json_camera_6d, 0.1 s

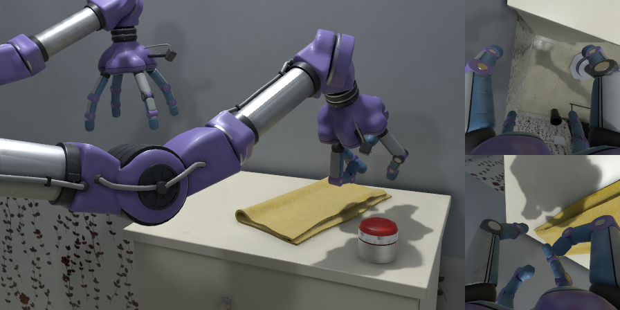R 269 24 1037, 39 70 60, -71 -18 68, 44, tips 0 -52 179, 34 0 132, 0 12 179, -34 0 132. L -240 -93 1260, 6 96 27, 57 18 -80, 195, tips 0 110 179, 110 0 179, 0 -110 179, -110 0 179. Camera 404, -3 -96 -27
{"right": {"position": [0.269, 0.024, 1.037], "rotation": [-0.585, 0.688, -0.431, -0.712, -0.181, 0.678], "gripper": 0.044, "thumb": [0.000, -0.052, 0.179], "index": [0.034, 0.000, 0.132], "middle": [0.000, 0.012, 0.179], "ring": [-0.034, 0.000, 0.132]}, "left": {"position": [-0.240, -0.093, 1.260], "rotation": [0.820, -0.201, 0.535, 0.568, 0.184, -0.802], "gripper": 0.195, "thumb": [0.000, 0.110, 0.179], "index": [0.110, 0.000, 0.179], "middle": [0.000, -0.110, 0.179], "ring": [-0.110, 0.000, 0.179]}}

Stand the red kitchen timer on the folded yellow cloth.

{"right": {"position": [0.259, 0.027, 0.994], "rotation": [-0.603, 0.654, -0.458, -0.712, -0.182, 0.678], "gripper": 0.044, "thumb": [0.000, -0.052, 0.179], "index": [0.034, 0.000, 0.132], "middle": [0.000, 0.012, 0.179], "ring": [-0.035, -0.001, 0.132]}, "left": {"position": [-0.241, -0.093, 1.260], "rotation": [0.820, -0.201, 0.535, 0.569, 0.185, -0.802], "gripper": 0.195, "thumb": [0.000, 0.110, 0.179], "index": [0.110, 0.000, 0.179], "middle": [0.000, -0.110, 0.179], "ring": [-0.110, 0.000, 0.179]}}
